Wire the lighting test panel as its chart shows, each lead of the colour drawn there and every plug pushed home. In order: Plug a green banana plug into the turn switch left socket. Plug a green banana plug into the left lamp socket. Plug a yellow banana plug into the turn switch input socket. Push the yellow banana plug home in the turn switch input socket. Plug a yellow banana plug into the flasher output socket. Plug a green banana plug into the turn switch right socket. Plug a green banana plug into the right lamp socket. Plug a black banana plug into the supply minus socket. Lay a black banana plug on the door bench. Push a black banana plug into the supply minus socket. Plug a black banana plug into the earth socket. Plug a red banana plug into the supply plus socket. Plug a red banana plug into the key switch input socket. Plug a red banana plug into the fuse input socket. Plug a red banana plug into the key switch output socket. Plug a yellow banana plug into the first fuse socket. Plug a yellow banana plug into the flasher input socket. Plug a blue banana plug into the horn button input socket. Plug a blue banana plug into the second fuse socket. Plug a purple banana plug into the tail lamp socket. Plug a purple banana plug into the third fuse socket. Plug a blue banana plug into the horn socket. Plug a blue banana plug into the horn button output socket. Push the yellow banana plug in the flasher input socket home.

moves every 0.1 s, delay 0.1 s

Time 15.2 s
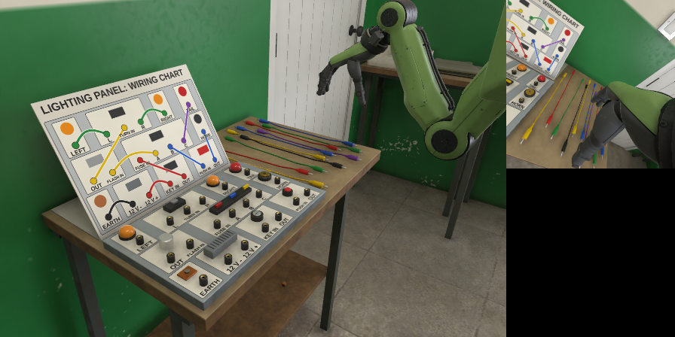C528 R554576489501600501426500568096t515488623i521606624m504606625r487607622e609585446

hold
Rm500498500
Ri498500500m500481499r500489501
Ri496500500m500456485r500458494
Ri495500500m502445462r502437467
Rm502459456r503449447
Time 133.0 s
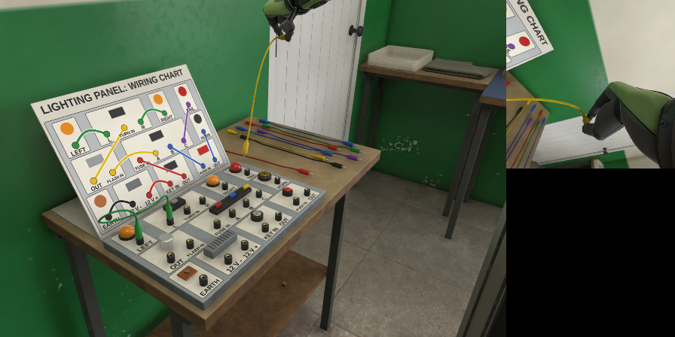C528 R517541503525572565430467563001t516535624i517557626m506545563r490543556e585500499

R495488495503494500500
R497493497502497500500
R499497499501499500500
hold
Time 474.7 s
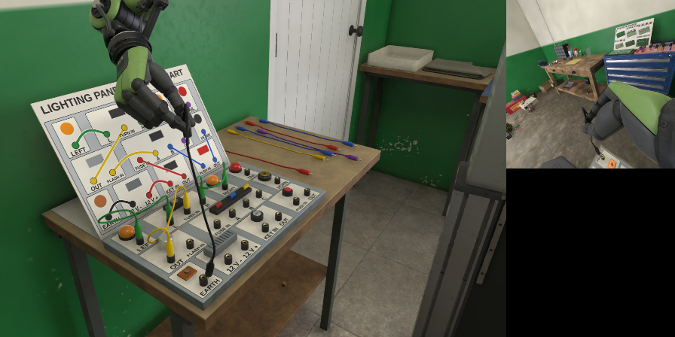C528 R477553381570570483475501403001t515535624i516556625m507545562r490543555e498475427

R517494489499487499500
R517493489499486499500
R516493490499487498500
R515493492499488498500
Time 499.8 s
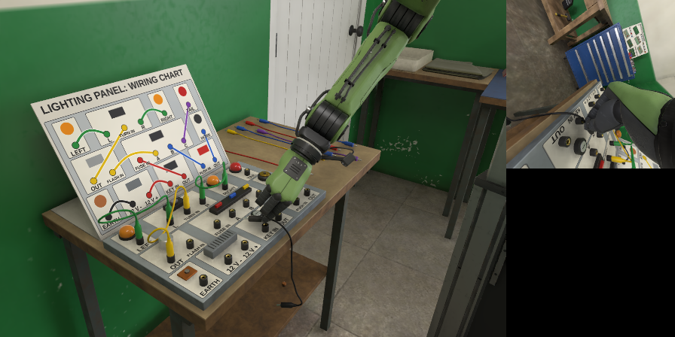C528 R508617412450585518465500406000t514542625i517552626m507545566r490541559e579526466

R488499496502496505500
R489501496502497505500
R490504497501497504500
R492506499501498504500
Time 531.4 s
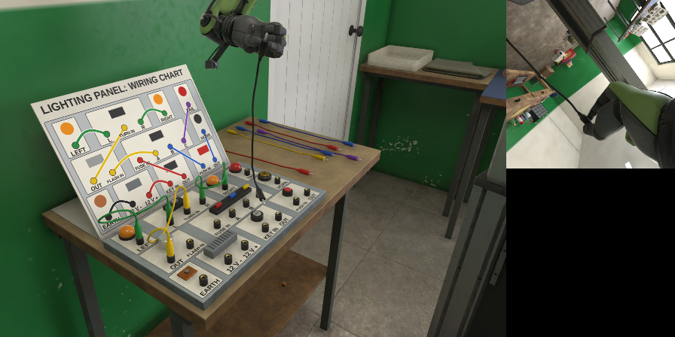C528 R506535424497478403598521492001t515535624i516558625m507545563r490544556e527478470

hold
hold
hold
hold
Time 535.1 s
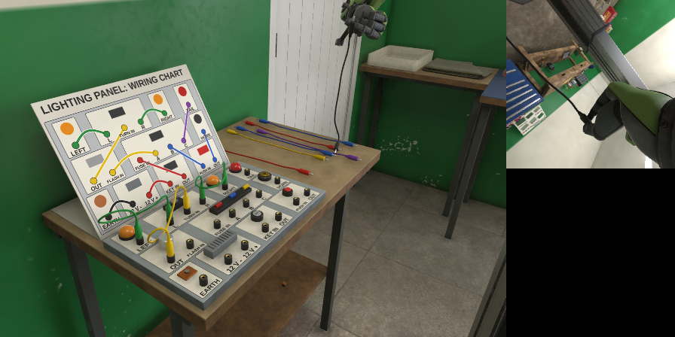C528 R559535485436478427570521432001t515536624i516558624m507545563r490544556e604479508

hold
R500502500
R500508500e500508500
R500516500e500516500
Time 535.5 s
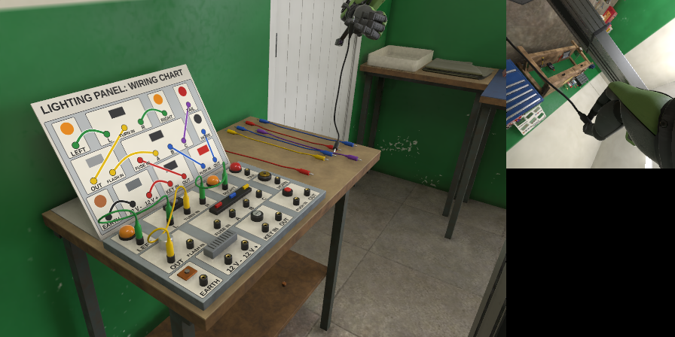C528 R559536485436478427570521432001t515536624i516558624m507545563r490544556e604479508

R500523500e500521500
R499528500e501523500
R499529500e501523500
R500526500e501522500
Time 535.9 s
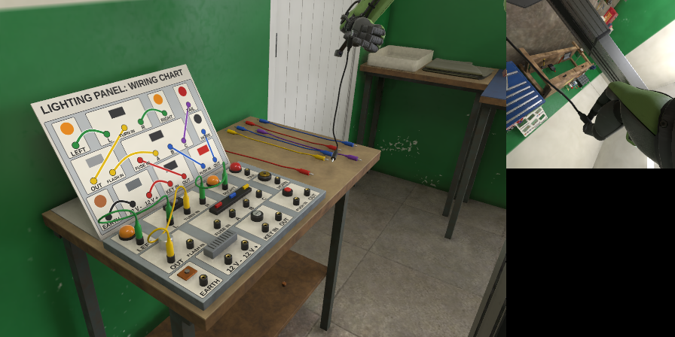C528 R559545485435478427570521432001t515536624i516558624m507545563r490544556e604487508

R500524500e500522500
R499520501e499522500
R498513501e499517500
hold
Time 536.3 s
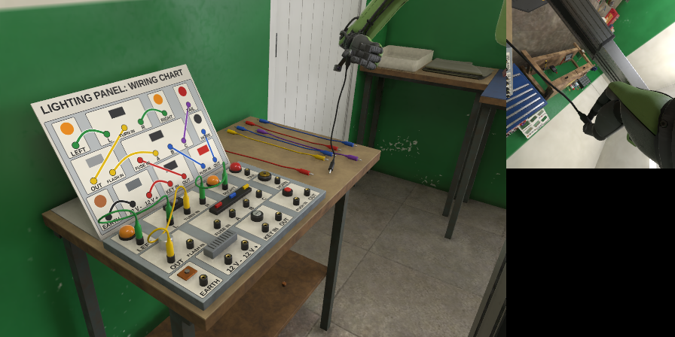C528 R559554485435478427570521432001t515536624i516558624m507545563r490544556e604497508

hold
hold
hold
hold
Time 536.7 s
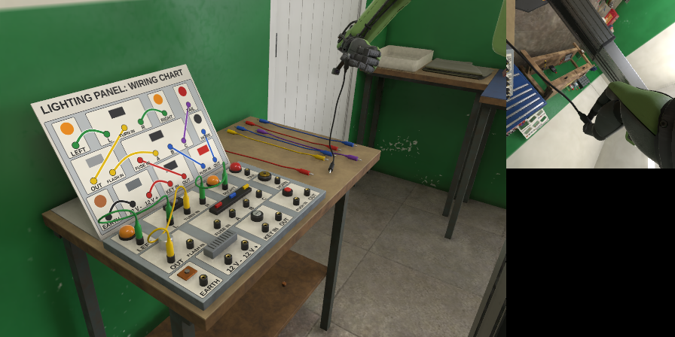C528 R558556485436478427570521432001t515536624i516558624m507545563r490544556e604499508

R498501502500501498500
R495501504501502496500
R491501508501504494500
R486502512502507491500
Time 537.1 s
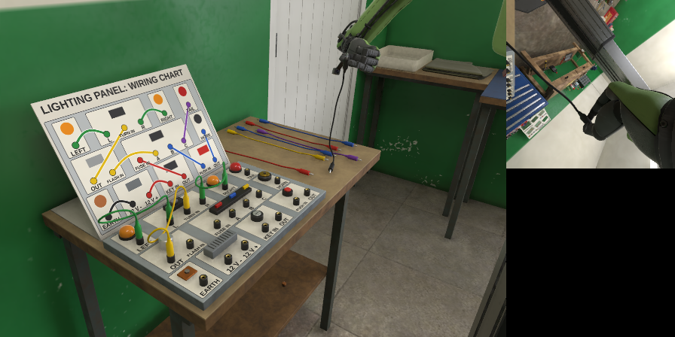C528 R557556486434480428570519431001t515536624i516558624m507545563r490544556e604500508

R482503516502510488500
R478504518501511486500
R475505518501513487500
R473507517501514488500
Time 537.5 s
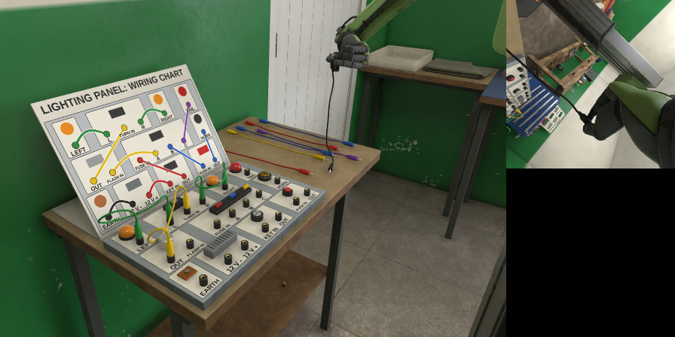C528 R550557493423493436563509423001t515536624i516558624m507545563r490544556e606503507

R473507516501515489500t501514495i502487495
R472508515502516490500t501517494i503484494
R470510514502516492500t501519493i503482493
R469510513502516493500t502522491i504479491
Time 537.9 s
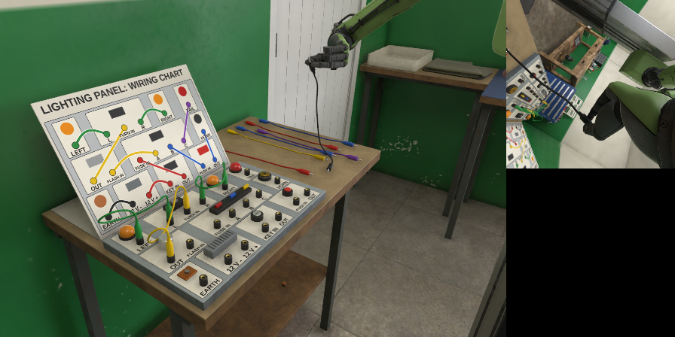C528 R538561501412508454546501411001t515536624i516558624m507545563r490544556e607507506

R470511514502516493500t503524490i504477490
R470511515503517492500t504525489i505476489
R472511514502517492500t503525489
R473511512501518492500
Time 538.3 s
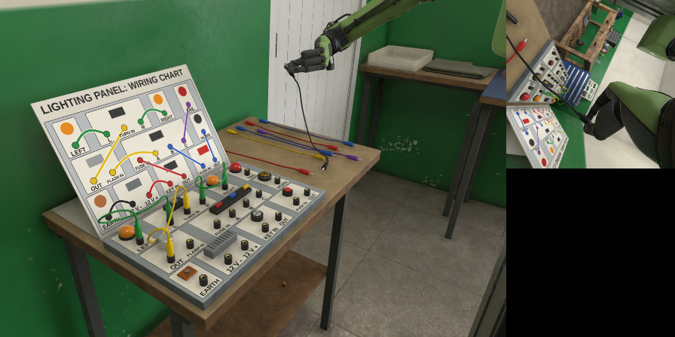C528 R524566508405519476524500403000t514537624i517558625m507545563r490544556e606510506

R475512512501518492500
R477512512501518493500
R478513512500518494500
R480513511499518495500
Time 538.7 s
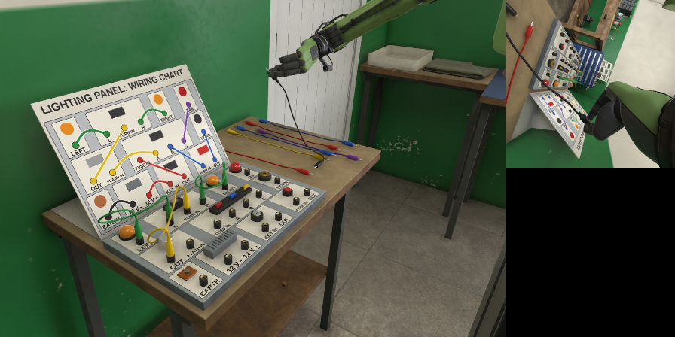C528 R513571514405530501499500400000t514537624i516558624m507545563r490544556e606511505

R481514509499518496500
R483515507498518496500
R485516506498518497500
R486516506498519499500
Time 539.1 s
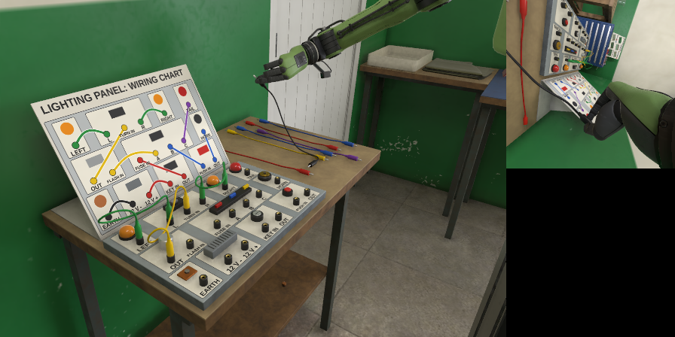C528 R505577519411537525472498404000t514537624i516558624m507545563r490544556e607515504

R487516506498519500500
R489516505497519500500
R490516505497519499500
R490515506497518499500
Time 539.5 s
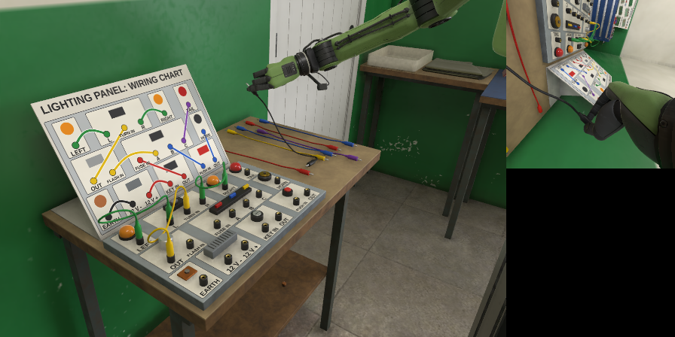C528 R500584523422540548446495416000t514537624i516558624m507545563r490544556e608525500

R490515507496518499500t505525489
R491516508496518499500
R492516509496518498500
R493515509495518497500
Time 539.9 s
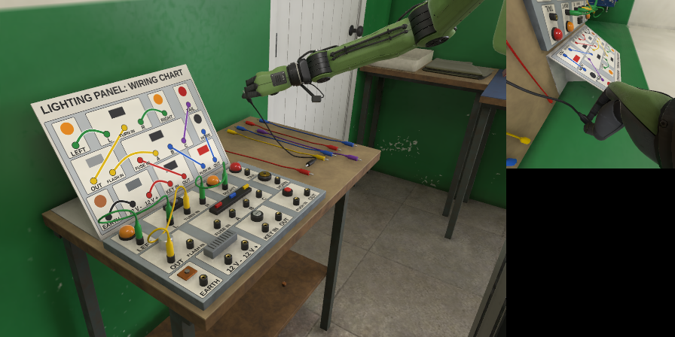C528 R496591527438544565426492434000t514537624i516558624m507545563r490544556e606535494

R494515508494518497500
R495517508494517497500t504522491i504479491
R496518507494517496500t504524490i504477490
R497518506493517496500t504522491i504479491
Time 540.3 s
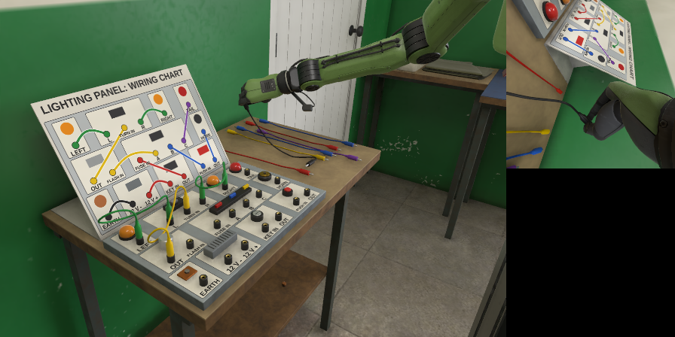C528 R494598531458552574411491456000t514537624i516558624m507545563r490544556e601543488

R497519504492517496500t504519492i503481492
R497520503492516495500t504517494i502484494m500500499
R497523502492515495500t504513495i502487495
R498525502491515496500t503512496i501489496
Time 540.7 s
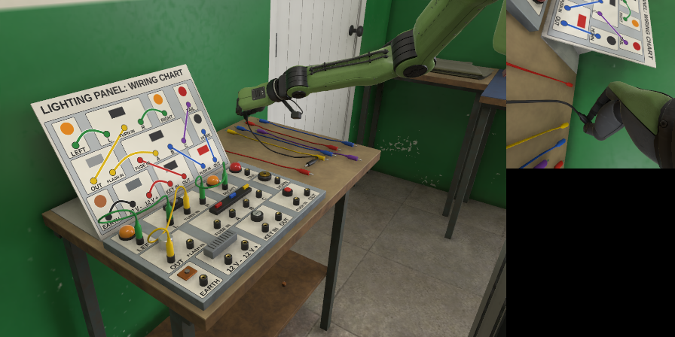C528 R494607533481563576402493480000t515536624i517558625m507545563r490544556e593550482

R499525501491513496500
R500524500492511497500t502515495i502486495m500500501
R501522500494508498500t502513496i502488496
R502518500495506499500t502511496i502490496
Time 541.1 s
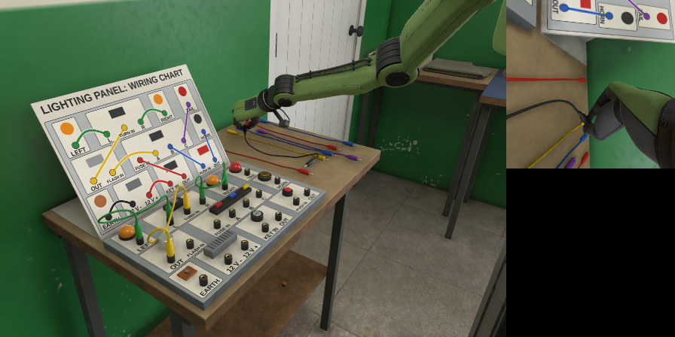C528 R494618533499573569400498500001t516536624i516558625m507545562r490544556e582553476

R502514499496504500500
R502510500498503500500
R501507500499502500500
R501504499499501500500
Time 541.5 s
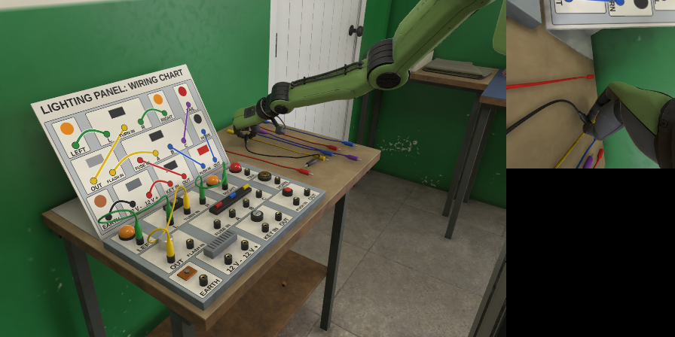C528 R495625533504577564400499507001t516536624i517559625m507545563r490544556e577553473

R501502499
hold
hold
hold
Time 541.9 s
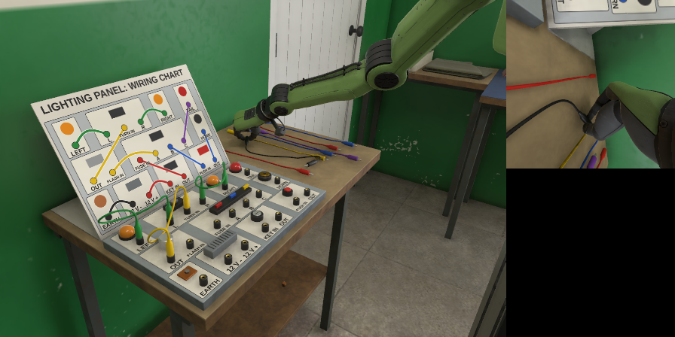C528 R495626533504577563400499508001t516536624i517559625m507545563r490544556e576553473

hold
R500502500
R500503500t501508498i501492498
R500502499499501500500t500503499i500497499
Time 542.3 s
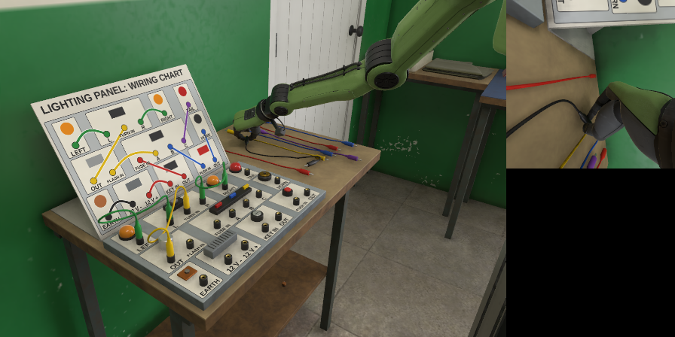C528 R495626533504577563400499508001t516536624i517559625m507545563r490544556e576553473

Rt500499500i500501500
R500500500500500500500t500498500i500502500
Rt500497500i500503500
hold
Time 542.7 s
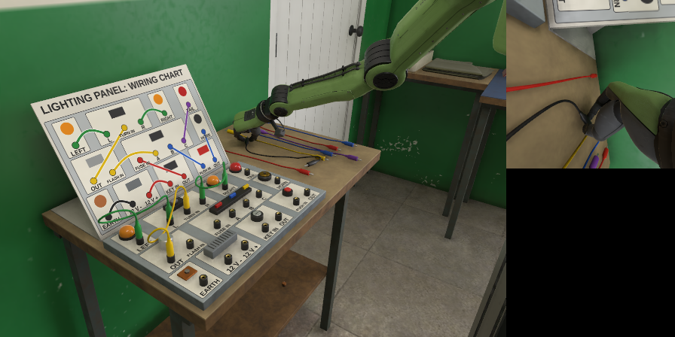C528 R495627533505578563400499509003t515534624i516560625m507545563r490544556e576553473

Rt501498500m500500501r500499501
Rt500497500i499501500m500499505r500498505
Ri499501500m500500506r500497506
Ri499501500m500499504r500498507
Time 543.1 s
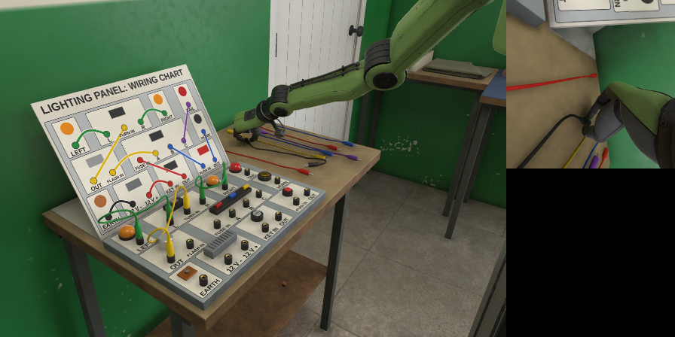C528 R495627533505578563400499509007t516532624i516563625m507545564r490542557e576553473

Rm500498504r500499505
Rt500499500i500501500m499499504r500500504
Rm499500505
Rm500500502
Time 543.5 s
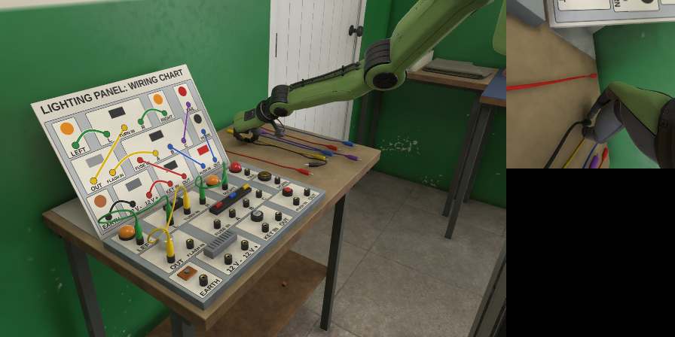C528 R495627533505578563400499509009t515530624i515564625m507543571r490540565e576553473

R500497499501499500500m500500502
R500493498502498500500t500505499i500495499m500501500r500500499
R500488497503496500500t500500501i499500500m500501501r500500501
R500483494504495500500t500504499i500497499r500499500
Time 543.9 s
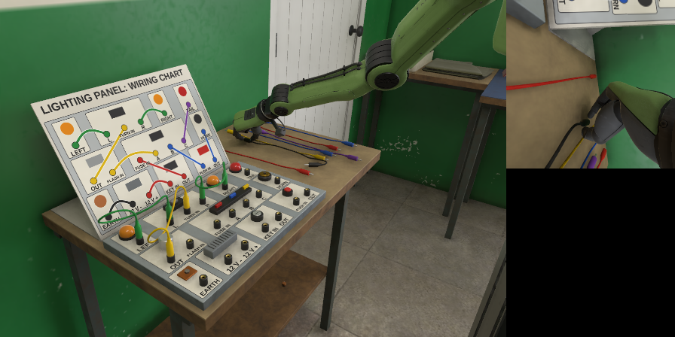C528 R495626533504577564400499507009t515530624i516564625m506543573r490541566e577553473

R500480491502498500500t500497501i500502501m500500501r500500501
R502481491498504500500
R502486494495511499500
R503491497493515498500
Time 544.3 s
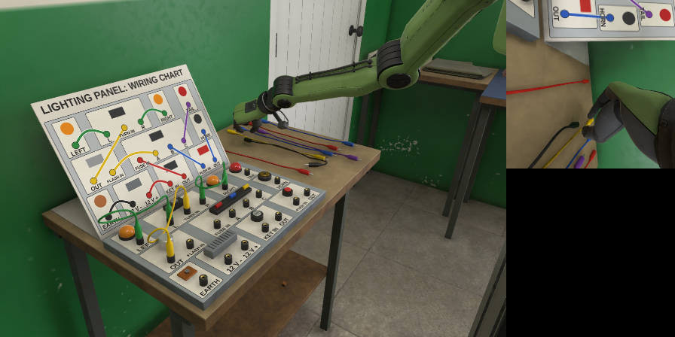C528 R495618530503575566400499506009t515530624i516564625m506544574r490540566e584554476

R502493498492517499500
R503494499492517499500
R503493499493518499500
R505493499493518498500t500502500i500499500
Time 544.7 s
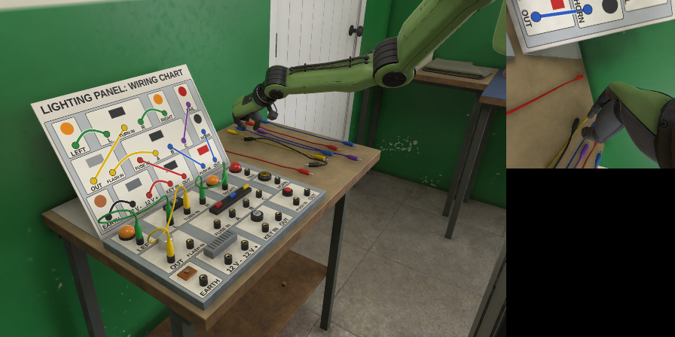C528 R497615529518582554404502529010t515529624i516565626m506544574r490540566e581553476

R505492498494518499500t500506499i500494499m500500499r500500499
R505492498494518499500t500504500i500496500m500500501r500499500
R506491498494518499500t501508498i501493498m500500499r500500499
R506491498495518499500t500501500i500498500m500500501r500500501
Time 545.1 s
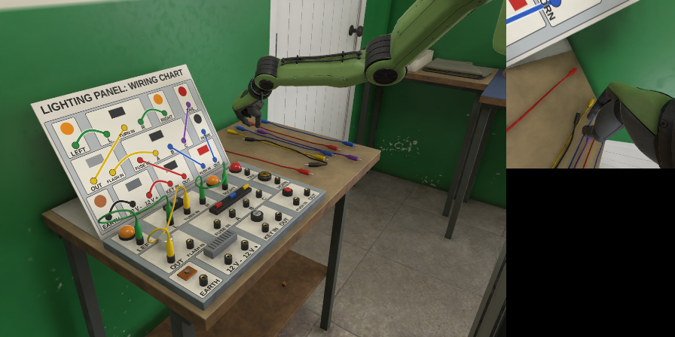C528 R499612528532586539415508553004t515533624i516560625m506544574r490540566e576551475

R508492498495518499500t500503499i500496499m500500499r500500499
R508492498496518499500t500509497i501490497m500500497r500500497
R509493497496519499500t500499500i500501500m499500500r501500500
R510494497496519498500t500504499i500496499m500500499r500500499
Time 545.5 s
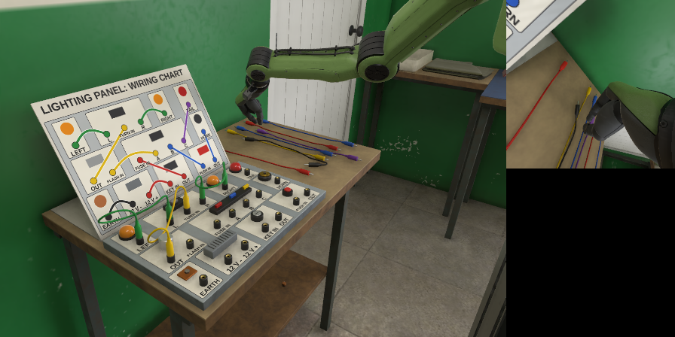C528 R503609527541588522432513572000t516538623i516555624m506544573r490540565e571549475

R510495496496518498500t499497502i499504502m500500502r500500502
R510496496497518498500t500500502i500501502
R511497495497519498500t500500502i500500502
R512499494497519497500t500503501i500497501
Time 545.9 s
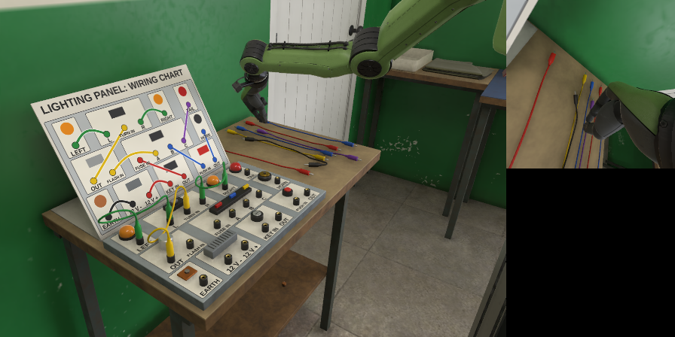C528 R507607525547588505455519587000t515538624i516556625m506544574r490540566e567547475

R513501494498518497500t500505500i501495500
R515502494498518496500t501511497i502489496m500500499r500500499
R516501493499519496500t502521492i504478491m500500497r500500497
R515501492499519496500t503529486i505471485
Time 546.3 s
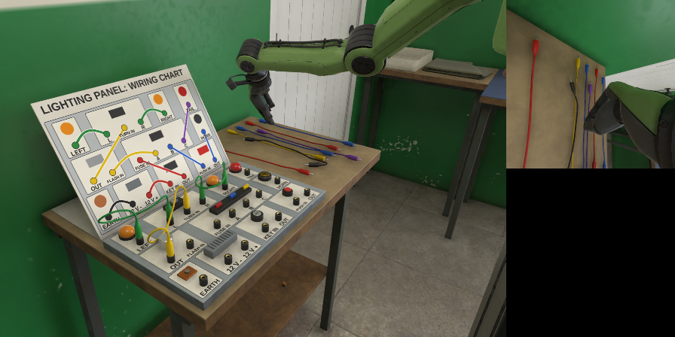C528 R513607522549586488482524595000t515541625i517552626m506544574r490540566e564546475

R516503491500518495500m500500497r500500497
R516503491500518495500m500500497r500500497
R517503491500518494500i505472485m500500497r500500497
R517503490501518494500m500500497r500500497
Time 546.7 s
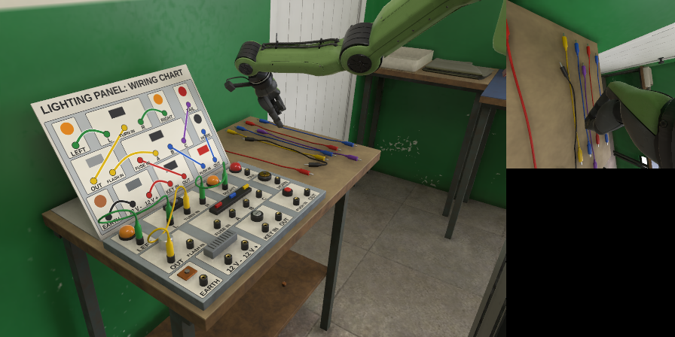C528 R520608518549583473510525596000t513543624i517551625m506544570r490540562e562545474

R516503489502517494500m500500497r500501497
R516503489502517493500m500500497r500501497
R517505488503518493500m500500497
R517507487504518493500m500500497r500501498
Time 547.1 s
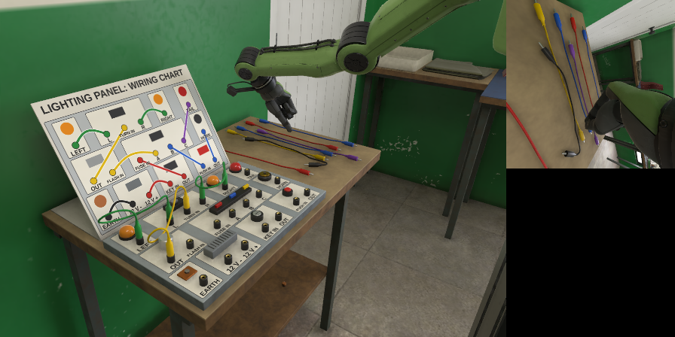C528 R527610514548579462537521591000t513543624i517551625m506544566r490541558e559544473

R516509485504517493500m500501498
R514511483505516493500r500501499
R510513482505513495500m500501499r500501499
R506514483505510496500
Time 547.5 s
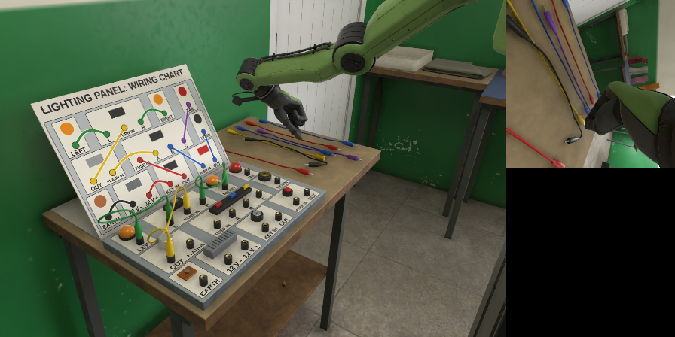C528 R534613508545577455561510579000t513543624i517551625m506545563r490542556e557544470

R504511487504507498500
R502507492502504499500
R501504496
hold
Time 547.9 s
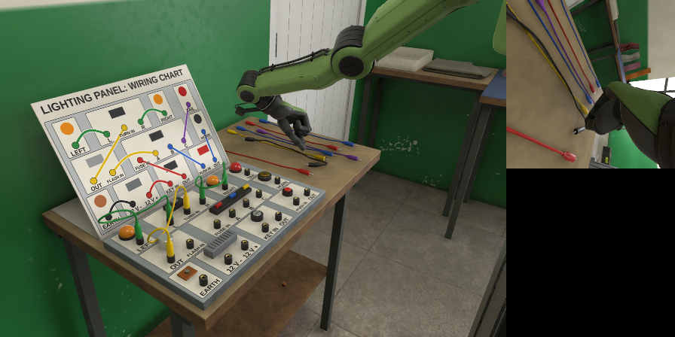C528 R536618502543578454569504572000t513543624i517551625m506545563r490543555e556546467

hold
hold
R498496503
R495491507498498501500
R489482514496495503500
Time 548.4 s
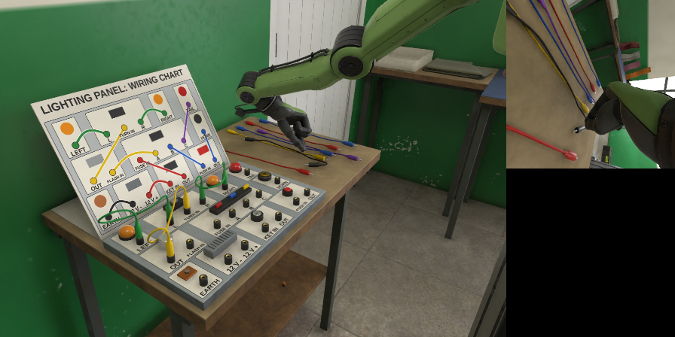C528 R536618502543578454570504572000t513543624i517551625m506545563r490543555e555545467

R485475519494493504500
R483470522493490505500
R483468523492486506500i505473485
R485472521493484506500t504519491i503480490m500499503r500499503
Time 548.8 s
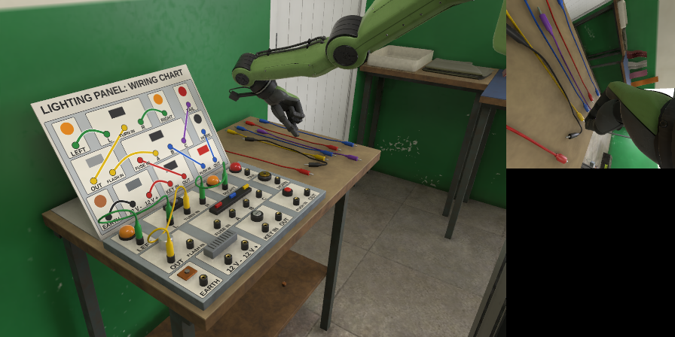C528 R530608509543577452561514578000t513543624i517551625m506545563r490543555e554540472

R486477518494483506500t503506497i501494497m500498507r500499505
R488484514496482505500t502494500i499506500m500499507r500496507
R489488511497481504500m500500506r500498507
R491493507498481504500t501492501i499508500m500500506r500499506
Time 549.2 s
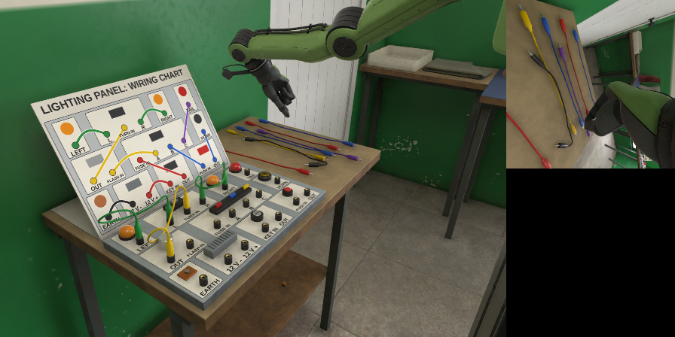C528 R524598517548577457538526589000t514541624i517552625m506543569r490541560e555537476

R491496505500482504500m500499503
R493499504501482503500t500495500i499505500m500500502
R493501503502481503500t500496500i499504500
R493502502502481503500t500496500i499504500
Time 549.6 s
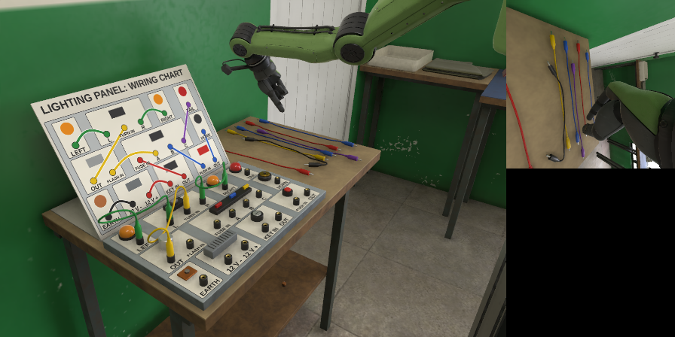C528 R520596520554579470511528595003t515534624i516560625m506543573r490540566e560540477

R494503502502482503500t500496500i499504500
R495504502503482503500
R495505501504481503500
R495506501504481503500
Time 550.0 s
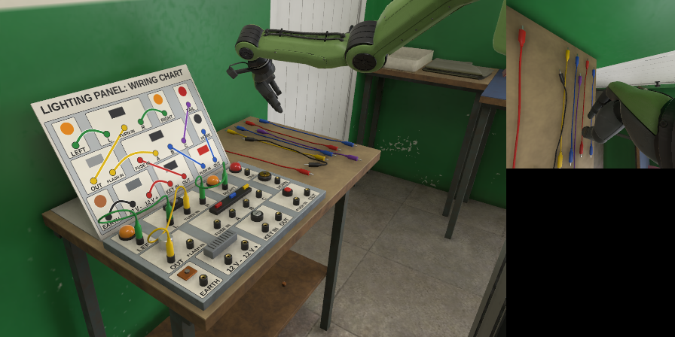C528 R517598522556582489483525595010t515529624i515564625m506544574r490540566e567545477

R496506500504482503500
R497506499504482502500
R497506499504482502500
R497505499504482502500
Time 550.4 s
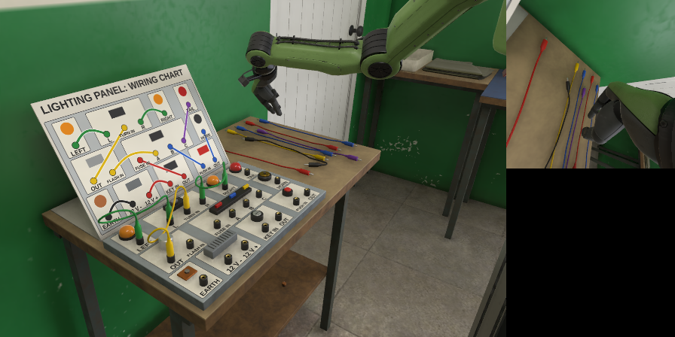C528 R515600522553584509456518588010t515529624i515565625m506544574r490540566e575549478

R497505498504481502500
R498505497505481502500
R499505497505482503500
R499505497505482502500
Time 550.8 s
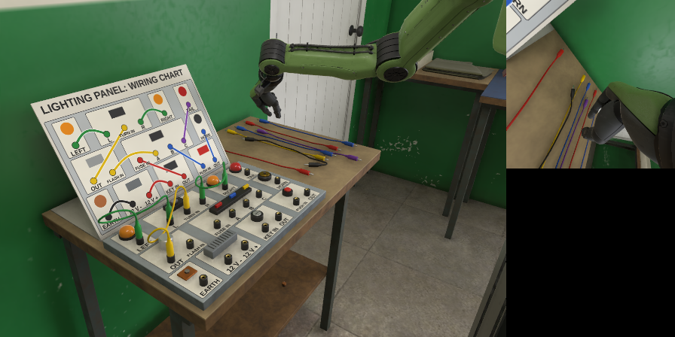C528 R514602522545585528433511573010t515529624i515565625m506544574r490540566e584551479

R500504496505482501500
R500504496505482501500
R500504497505482502500
R501503497504484501500
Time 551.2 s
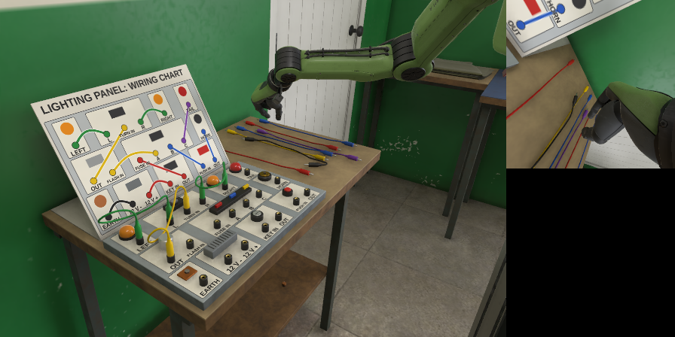C528 R513603521533583545415505553010t515529624i515565625m506544574r490540566e594550481

R501502497504487501500
R501502497503490501500
R500502498502493501500
R500501499
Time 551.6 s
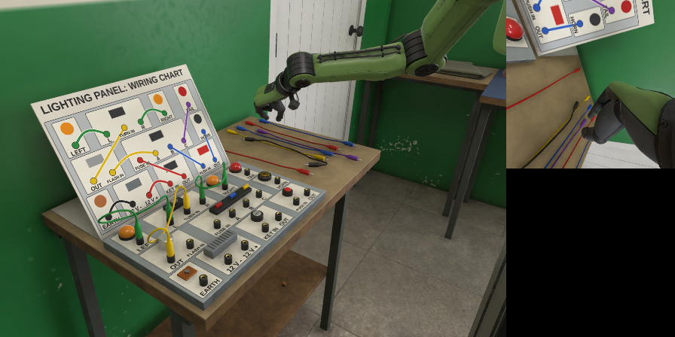C528 R513604520522581555406502534010t515529624i515565625m506544574r490540566e601548484

hold
R500500499500500500500
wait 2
R500500499501498500500
R500500499502495500500
